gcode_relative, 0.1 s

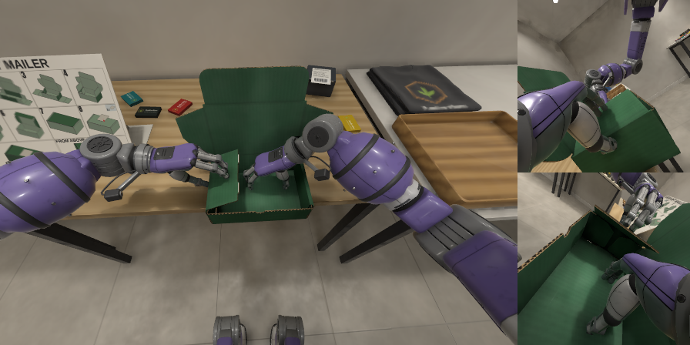R 452 -26 796, 1 1 -100, 6 100 1, 81, tips 15 -2 125, 23 94 126, 6 94 124, -10 40 65. L 424 110 876, 4 -63 -77, -6 77 -64, 53, tips 15 -13 125, 24 -84 126, 6 -79 125, -10 -40 66. Base. Head 0 55. Camera 170 0 1262, 57 0 -82, 0 -100 0

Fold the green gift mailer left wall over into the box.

T1 G91 G1 X0.0 Y0.0 Z0.0 A0.0 B0.0 C0.0 S79.9
T2 G91 G1 X0.6 Y-1.9 Z-1.7 A2.7 B0.2 C0.0 S58.8
T2 M100 (thumb) 0.0 2.5 -0.9
T2 M100 (middle) 0.0 -2.2 0.2
